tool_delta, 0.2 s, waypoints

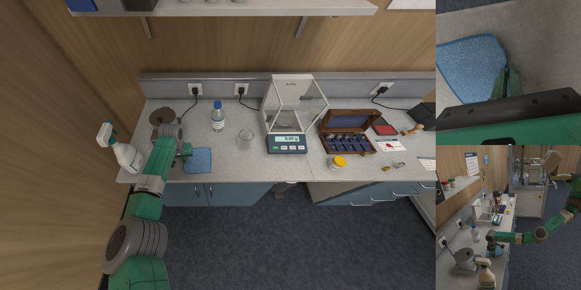R -170 660 333, 3 100 0, -99 3 -10, 8. Base. Camera 673, 0 84 54, 100 0 0

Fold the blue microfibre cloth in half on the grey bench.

R501497503500500500497
